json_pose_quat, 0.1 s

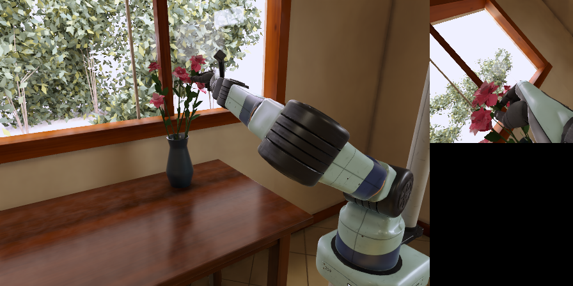R 221 -545 456, 43 -90 -6, -88 -43 22, 0, tips 16 38 124, 17 55 125, 7 45 63, -10 43 56, -22 42 51. Camera 659 325 550, -48 -82 -32, -86 51 -2
{"arm": {"position": [0.221, -0.545, 0.456], "rotation": [0.428, 0.653, -0.318, 0.538], "gripper": 0.000, "thumb": [0.016, 0.038, 0.124], "index": [0.017, 0.055, 0.125], "middle": [0.007, 0.045, 0.063], "ring": [-0.010, 0.043, 0.056], "little": [-0.022, 0.042, 0.051]}}

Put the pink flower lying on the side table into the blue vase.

{"arm": {"position": [0.223, -0.571, 0.427], "rotation": [0.402, 0.667, -0.344, 0.524], "thumb": [0.017, 0.048, 0.121], "index": [0.018, 0.047, 0.122], "ring": [-0.011, 0.042, 0.056]}}
